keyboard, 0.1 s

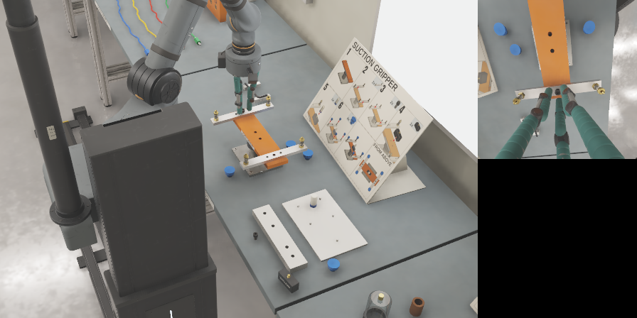R 17 1148 1491, 0 100 0, -51 0 -86, 23. Base. Camera 1273, 0 67 74, 100 0 0

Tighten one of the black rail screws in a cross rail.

> f1 q13
